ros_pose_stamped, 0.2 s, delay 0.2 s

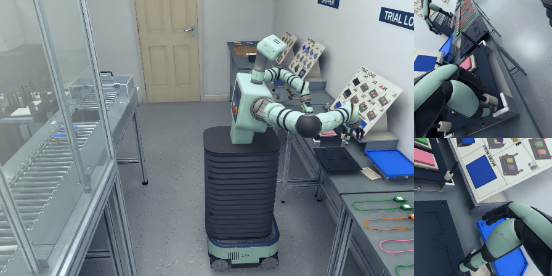R 473 -291 141, 0 0 -100, 85 52 0, 78, tips 13 -6 104, 18 85 105, 4 84 105. L 381 93 68, 3 0 -100, -26 97 -1, 16, tips 13 -24 105, 18 -53 106, 3 -53 106. Base. Camera -231 -1599 877, 1 88 -47, 100 -3 -3
right_pose: {position: {x: 0.4735, y: -0.2908, z: 0.1414}, orientation: {x: -0.488, y: -0.873, z: 0.001, w: 0.001}}
right_gripper: {position: 0.0778}
right_thumb: {thumb_x: 0.0128, thumb_y: -0.0059, thumb_z: 0.1044}
right_index: {index_x: 0.0177, index_y: 0.0850, index_z: 0.1054}
right_middle: {middle_x: 0.0037, middle_y: 0.0841, middle_z: 0.1055}
left_pose: {position: {x: 0.3814, y: 0.0929, z: 0.0677}, orientation: {x: -0.131, y: 0.991, z: -0.002, w: 0.014}}
left_gripper: {position: 0.0164}
left_thumb: {thumb_x: 0.0127, thumb_y: -0.0236, thumb_z: 0.1047}
left_index: {index_x: 0.0176, index_y: -0.0525, index_z: 0.1056}
left_middle: {middle_x: 0.0030, middle_y: -0.0528, middle_z: 0.1056}
base: {forward: 0.0000, left: 0.0000, turn_left: 0.000}

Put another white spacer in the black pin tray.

right_pose: {position: {x: 0.4735, y: -0.2907, z: 0.1415}, orientation: {x: -0.488, y: -0.873, z: 0.001, w: 0.001}}
right_gripper: {position: 0.0775}
right_thumb: {thumb_x: 0.0126, thumb_y: -0.0055, thumb_z: 0.1045}
right_index: {index_x: 0.0177, index_y: 0.0849, index_z: 0.1054}
right_middle: {middle_x: 0.0037, middle_y: 0.0839, middle_z: 0.1055}
left_gripper: {position: 0.0282}
left_thumb: {thumb_x: 0.0127, thumb_y: -0.0191, thumb_z: 0.1047}
left_index: {index_x: 0.0176, index_y: -0.0600, index_z: 0.1056}
left_middle: {middle_x: 0.0030, middle_y: -0.0603, middle_z: 0.1056}
base: {forward: 0.0000, left: -0.0002, turn_left: 0.000}
